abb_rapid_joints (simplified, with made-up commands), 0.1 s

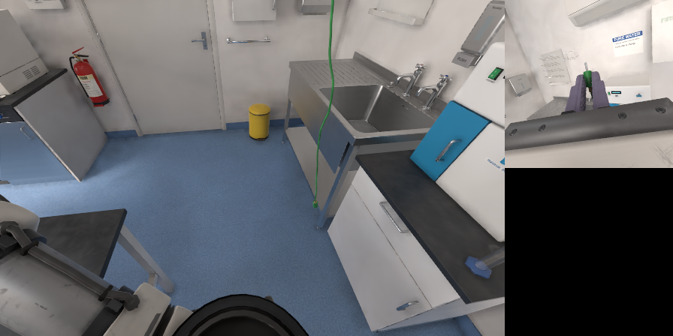R joints -63 113 24 101 -123 -38 -14, 549 -127 849, 41 -89 21, -91 -42 -1, 11. Torso joints 684. Base. Head -8 44. Camera 251 -10 659, 71 -10 -69, -14 -99 0
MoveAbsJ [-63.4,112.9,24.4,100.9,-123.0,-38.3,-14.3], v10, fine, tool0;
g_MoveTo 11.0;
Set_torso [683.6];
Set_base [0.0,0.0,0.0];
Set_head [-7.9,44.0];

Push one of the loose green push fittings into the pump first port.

MoveAbsJ [-63.3,112.9,24.4,100.9,-123.0,-38.3,-14.3], v30, fine, tool0;
g_MoveTo 0.1;
Set_base [-2.6,1.7,-0.3];
